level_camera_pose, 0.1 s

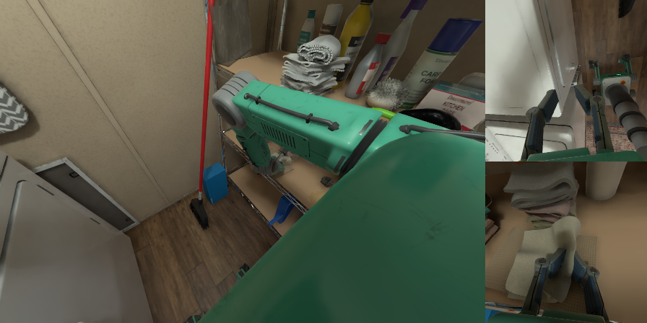R 202 636 569, 50 64 59, 53 31 -79, 4. L -455 211 70, -17 98 -13, 75 21 63, 29. Base. Head -40 47. Camera 1294, 0 73 68, 100 0 0
R550659392550564559553531421004 L386553268483598487575521563029 B500500500 E500500

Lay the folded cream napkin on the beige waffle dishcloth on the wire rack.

R551659392550564559553531421000 E501500
